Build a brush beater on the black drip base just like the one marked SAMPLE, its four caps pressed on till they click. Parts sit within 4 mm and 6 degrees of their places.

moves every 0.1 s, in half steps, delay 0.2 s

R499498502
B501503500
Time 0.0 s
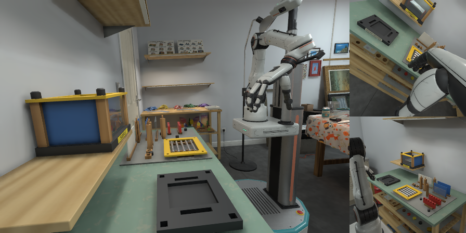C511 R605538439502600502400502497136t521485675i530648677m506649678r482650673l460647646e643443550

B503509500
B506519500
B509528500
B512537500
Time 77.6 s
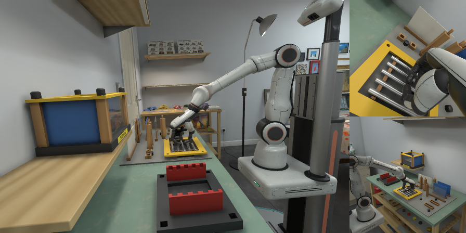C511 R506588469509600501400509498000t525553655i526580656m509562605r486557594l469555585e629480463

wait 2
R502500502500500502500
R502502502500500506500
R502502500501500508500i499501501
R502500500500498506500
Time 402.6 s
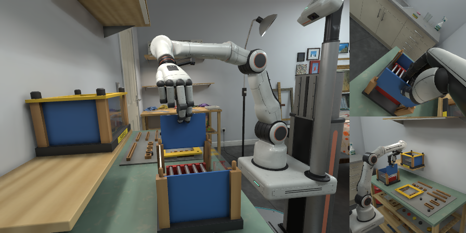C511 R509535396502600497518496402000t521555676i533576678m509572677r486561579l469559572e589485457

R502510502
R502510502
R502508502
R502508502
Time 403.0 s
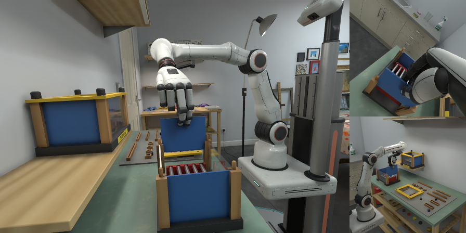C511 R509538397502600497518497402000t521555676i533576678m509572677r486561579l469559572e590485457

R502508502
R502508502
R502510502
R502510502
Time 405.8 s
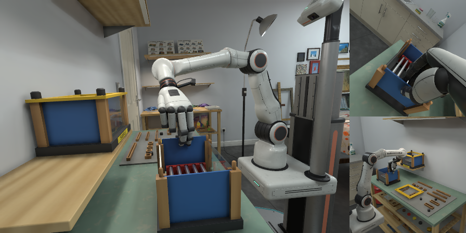C511 R509556396502600497518496402000t521555676i533576678m509572677r486561579l469559572e590485457

R502510502
R502508502
R500504502
R500502502
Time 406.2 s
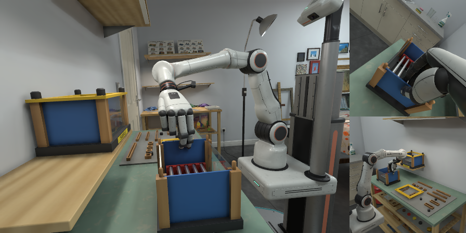C511 R509558396502600497518496402000t521555676i533576678m509572677r486561579l469559572e590485457

hold
R502500502
R502500502
R502500502
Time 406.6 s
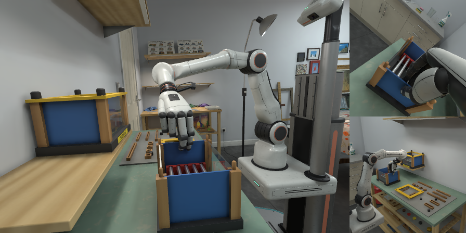C511 R509559396502600497518496402000t521555676i533576678m509572677r486561579l469559572e590485457

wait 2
Rt498511496i499495498m499492496
Rt501500500i500499500m500499500
Rt500499500i500501500m500501500
Rt500499500i500502500m500502500
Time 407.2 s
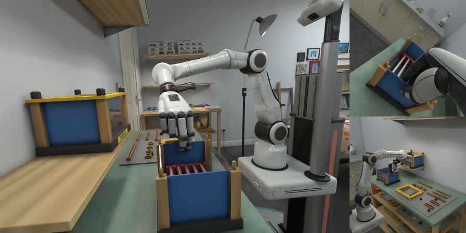C511 R509559396502600497518496402000t521553676i533576678m509573677r486561579l469559572e590485457

Rt499499500i500503500m500502500
Rt500498500i500503500m500503500
Rt500492500i500508500m500512500r500500504l501498505
Ri500509500m500513500r500498505l500498504
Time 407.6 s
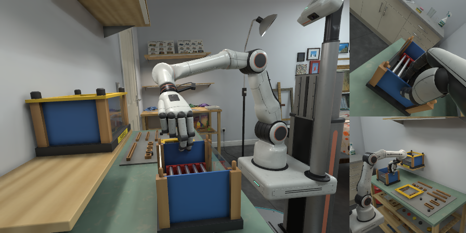C511 R509559396502600497518496402004t521552677i533579678m509575678r486561579l469559572e590485457

Rt500495500r500497510l501497508
Rl500499504
Rr500500505
Rr500500503l500500502
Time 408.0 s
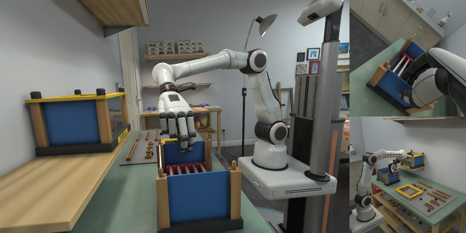C511 R509559396502600497518496402023t521544677i533588678m509589678r486558589l469556580e590485457

Rr500500503
Rl501500502
Rr500499502l501500502
Rl501500502
Rl500500502
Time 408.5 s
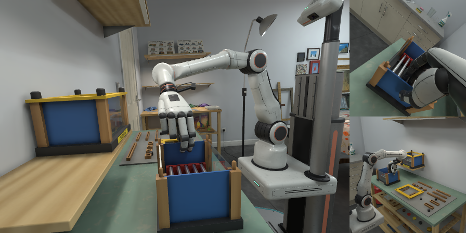C511 R509559396502600497518496402023t521544677i533588678m509589678r486557593l470556582e590485457

R502490502t500495500i500506500m500506500l500499502
R502476502t500489500i500512500m500511500
R502456504t500484500i500516500m500515500
R501438508500504500500t500483500i500517500m500516500
R499432520500510500500t500483500i500516500m500517500
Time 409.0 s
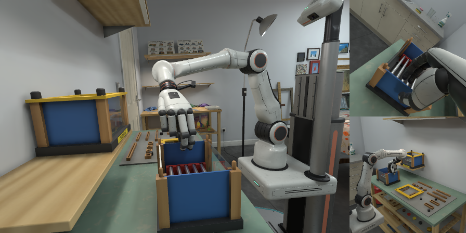C511 R509554397502600497518496402046t521533677i533600678m509600678r486557594l470555585e590484458

R501438538500520502500t500483500i500516500m500517500
R500456550502528502500t500483500i500516500m500517500
R502480552502532500500t500483500i500517500m500517500
R500496550502532500500t500483500i500517500m500517500
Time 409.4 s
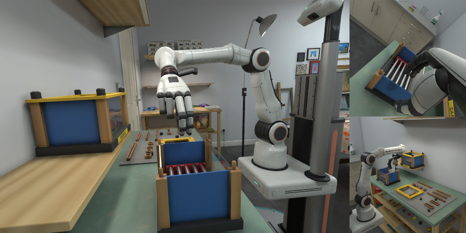C511 R509542403500600497504497400090t521511677i533622678m509623678r486557594l470555585e596482460

R500502550502532500500t500483500i500512501m500516500
R500502548502532500500t501486499i500514499m500515500
R501502546502532502500t501492498
R501504544504532502500
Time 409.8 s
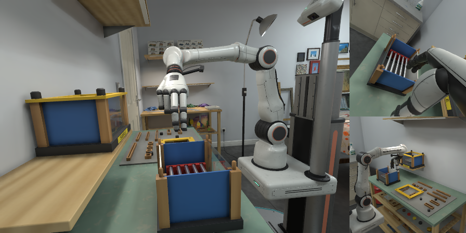C511 R508542411501600498482498402131t521490677i533641679m509642678r486557594l470555585e604481463

R499504544504532502500
R499506542502532502500
R499506544502532502500
R501508544502532502500
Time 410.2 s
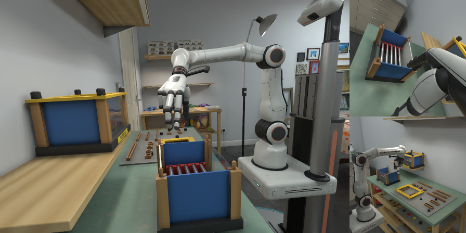C511 R507544421500600499456499410136t522485675i533647678m509649678r486557594l470555585e615480465

R499508544502532502500
R499508544504532502500
R499510544504530500500
R501512546502530500500
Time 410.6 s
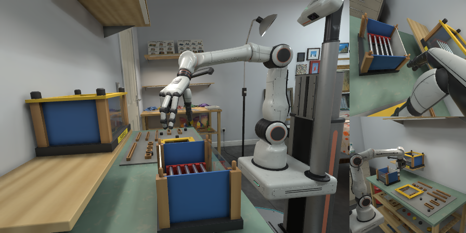C511 R506545429499600500437499422136t522485675i533647678m509649678r486557594l470555585e622480465

R500512548502532502500
R500514548502532502500
R500518548504532500500
R500524548504532500500
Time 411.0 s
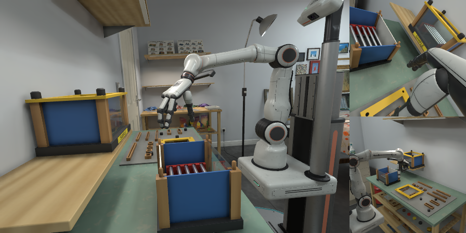C511 R504549440500600500418500442136t522485675i533647678m509649678r486557594l470555585e630480464

R498530548502532500500
R498534550502532500500
R498538552502532500500
R498546554502532500500
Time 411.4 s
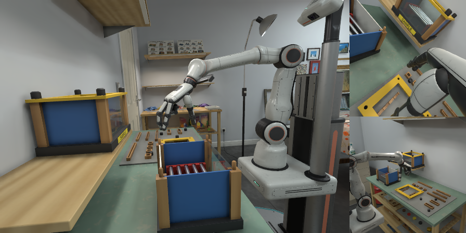C511 R503555450501600501407501464136t522485675i533647678m509649678r486557594l470555585e634481463

R498552556504532500500
R498554552502528500500
R499552544502522500500
R500546532502516500500
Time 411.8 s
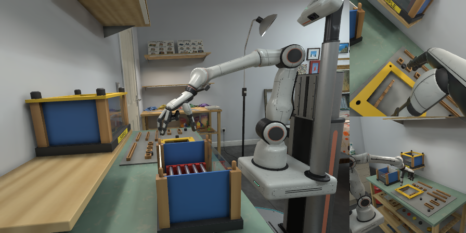C511 R501566462502600501401502487136t522485675i533647678m509649678r486557594l470555585e634481463

R499536520504510500500
R501524512
hold
hold
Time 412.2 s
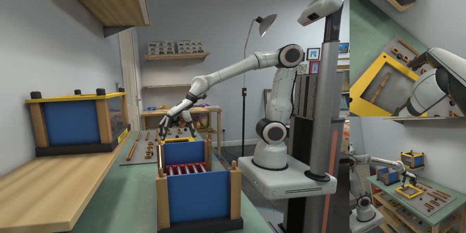C511 R501574467503600501400503496136t522485675i533647678m509649678r486557594l470555585e632481463

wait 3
R500500500
hold
R500500500
R500500500
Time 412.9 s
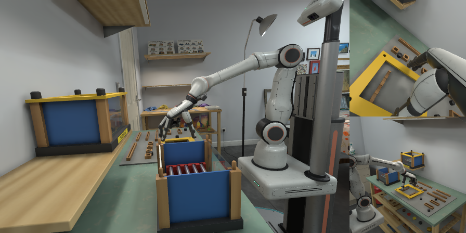C511 R501575467502600502400503496136t522485675i533647678m509649678r486557594l470555585e632481463

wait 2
Rt500499500i500502499
Rt500493498i500510496m500504498r500500503
Rt498482492i499522489m499510493r498508528l502497510
Rt500473483i497533476m498522484r495547559l497517549
Rt501472478i497528476m497527478r495604551l490573560
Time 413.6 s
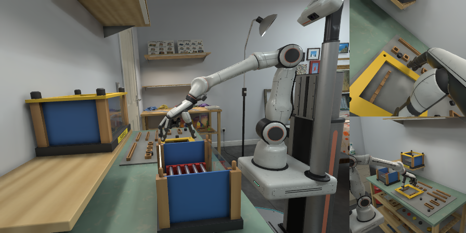C511 R501575467502600502400503495136t522482674i533648677m509650678r486557595l470555585e632481463

Ri498516482r498609516l485622515
Rt500492491i500507490m499508491r502569490l489597481
Rt499498496i500503495m500507493r502524490l498542473
Rt499499498r500513493l500511487
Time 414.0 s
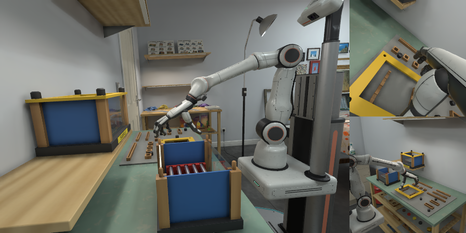C511 R500575467502600502400503495136t522449651i530683651m506680654r481667653l457656638e632481463

Rt499500500i500501500m500504497l500506493
Rt500504505i501495508m500498503r499500500
Rt501514514i502485517m501491511r499463514l501485515
Rt500526520i503472524m502479519r500403502l506432533
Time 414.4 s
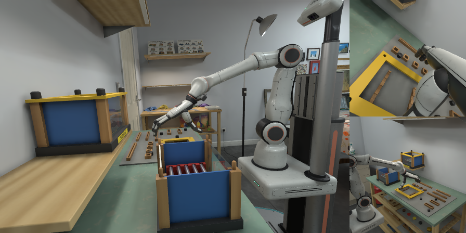C511 R501575467502600502400503495136t521448649i530685647m506685648r482685644l456679617e632481463

Rt500528518i503473519m503470523r503387457l512389501
Rt504520511m502480516r505424442l511403451
Rt504511505i500489505m501485509r503475459l505456440
Rt499505502i500495502m500493503r501496487l502492468
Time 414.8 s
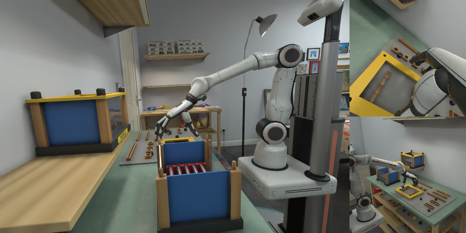C511 R501575467503600502400503496136t521473670i533659672m508664669r482583640l464600648e632481463

Rl501499493
Rt497507501i500495501m500497500r500499494l501500495
R506500502t499512501i500490501m500493500
R514500503500502498500t500512501i500486501m500488500
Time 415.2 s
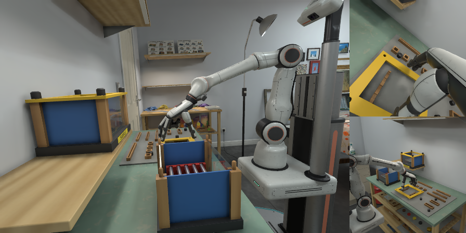C511 R501575467502600502400503496136t522485675i534648677m509649678r485558599l469555589e632481463

R524500504500502496500t500512500i500488500m500488500
R533502506500500494500t500512500i500489500m500488500
R538502505500500494500t500512500i500489500m500488500
R542504505501500492500t500513500i500488500m500488500
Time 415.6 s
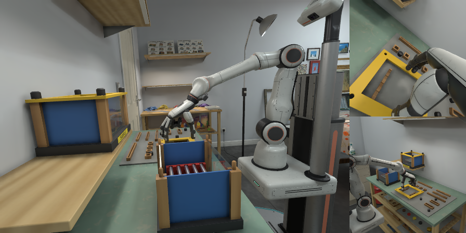C511 R504575468504600502400504496110t522502677i534631678m509636678r486557594l470556585e635481462

R544506505501500492500t500512500i500488500m500488500
R544508505499500492500t500510500i500488500m500488500
R538510503499500492500t500509500i500488500m500488500
R530512504502500494500t500509500i500488500m500488500
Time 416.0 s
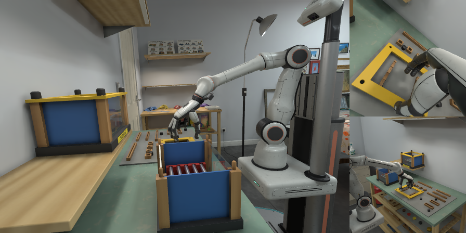C511 R514576469509600502400509496079t521517677i534616678m509619678r486557594l470556585e642483460

R522514502502500494500t500509500i500495500m500488500
R514512503t500508500i500495500m500495500
R506506502t500502500m500495500
R502502500t500503500i500497500
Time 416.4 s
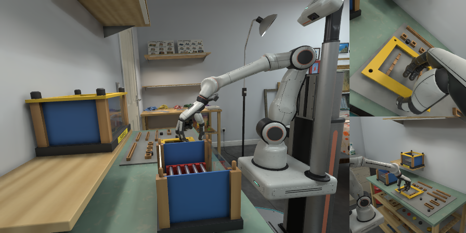C511 R521579469513599502401513497053t521529677i534603678m509604678r486557594l470556585e645484459

Rt500503499i500498499r500500499
Rt500501500i500499500
Rt500501500
Ri500501500
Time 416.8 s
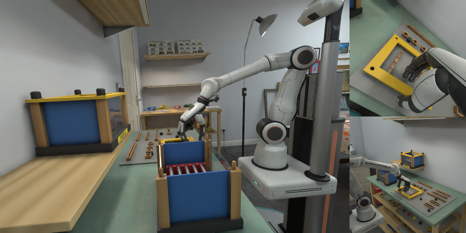C511 R521580469513599503401513497046t522533676i534600678m509600678r486557594l470556585e645484459

Ri500499500m500498500
R500500502t500502500m500499500
R500502502t500506499i500496500m500497499r500501498l501500498
R500506500t499500500i501500500m501500500r500501500l501500500
R500510500498498498500t500504499i500498499m500497499r500500499l500500499
R500510500t500498500i500501500m500500501r500500501l500500501
R498510502
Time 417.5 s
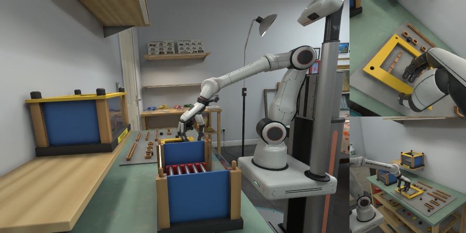C511 R521580469513599503401513497040t521536676i534597678m509598677r486557593l470556583e644483459

R500510502t500498501
R502512500
R500510500
R500508500
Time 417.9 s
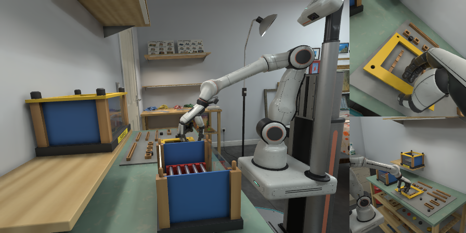C511 R521583469514599502401514495042t521535676i534598678m509598678r486557594l470556584e642483459

R500508502
hold
R500502502
hold
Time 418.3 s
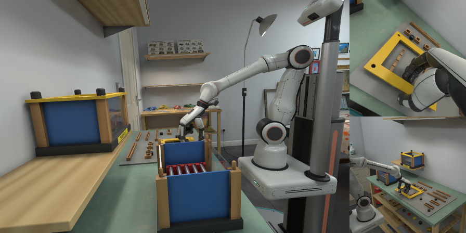C511 R521585469514599502401514495042t521535677i534598678m509598678r486557594l470556584e642483460

R500500500
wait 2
Rt500506500i500496500m500494500
hold
Rt500505500i500495500m500494499
Rt500505500i500495500m500494499
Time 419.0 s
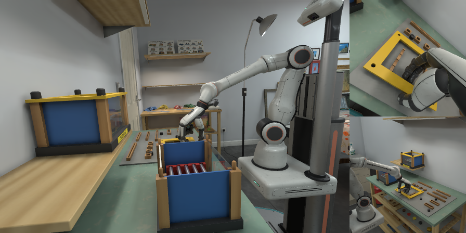C511 R521585469514599502401514496036t521538677i534596678m509595678r486557594l470556584e642483460

Ri500495500m500494500
Rt500499500i500495500m500500499
Rt500505498i499499499m500498498
Rt501516495i499495498m500493497r500500497l501500497
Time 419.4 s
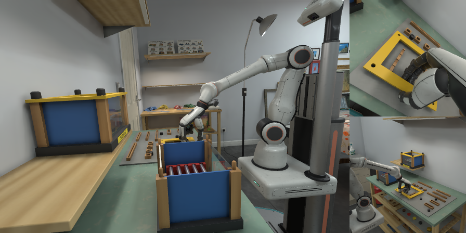C511 R521585469514599502401514496028t521541677i534591678m509590679r486557594l470556584e642483460

Rt502526492i498491497m499489496r500500496
Rt503527492i498488497m499488496r500500496l501501496
Rr500500496l501501496
Rr500500496
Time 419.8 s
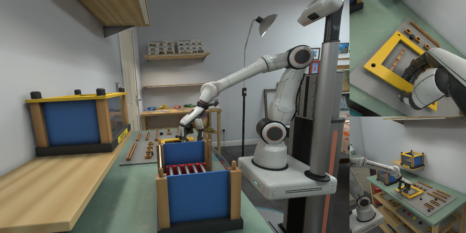C511 R521585469514599502401514495026t521543676i533590678m509590677r486557591l470556582e642483459

R500498500r500501496l500501497
R500492500500500502500t502525492r500501496l500501497
R500488500
R500486502500500502500i499488496m499487495r500501496l500501497
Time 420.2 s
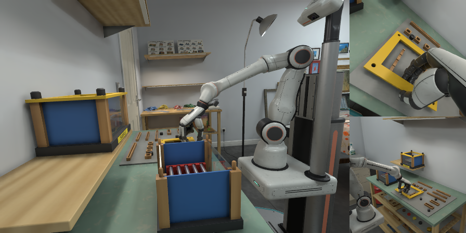C511 R521585469514599502401514495025t521543676i533590678m509590678r486557586l470557578e642483459

R500486500500500504500
R500484500500500504500
R500484500500500504500t502523493r499502498l500501498
R498486502
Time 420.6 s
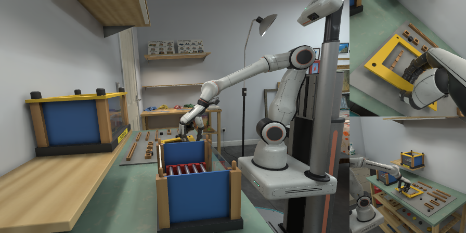C511 R521582469512599502401512495025t521544676i534591678m508591678r486558581l469559574e644483459

R500490500500500502500
R500494500500500502500
hold
hold
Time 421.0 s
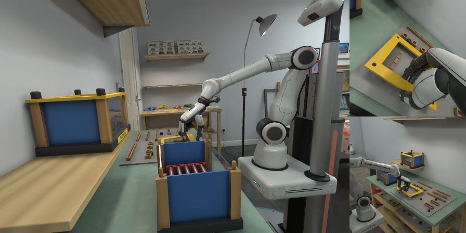C511 R520580469510599502401510495025t521544676i534591678m508591678r486560580l469560572e646484459

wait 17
Ri498487496m500485494r500501499
R500494500500500504500
R498484500
R494470498498500504500
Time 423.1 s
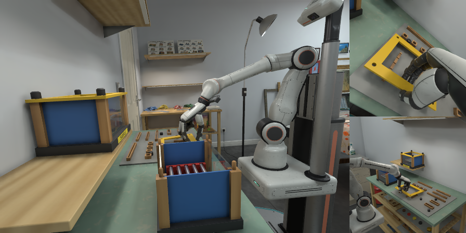C511 R520580469510599503401510495025t521544676i534591678m509591678r486560579l469560572e646484459

R490458497498500506500
R488450497500500506500
R488444495500500506500
R487442489500500506500
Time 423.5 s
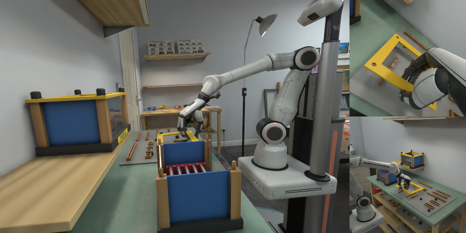C511 R519573469506600502400506495025t521544676i534591678m509591678r486561579l469560572e648485458

R487444481
R486446477500500504500
R488448473
R491448467498498504500t502522493m499485493
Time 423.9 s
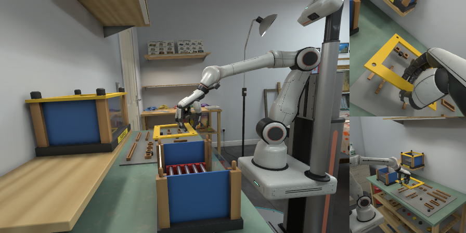C511 R515560465503600503400503496025t521544676i534591678m509591678r486561579l469560572e650485460

R493452462
R495458458
R498462452
R500466450
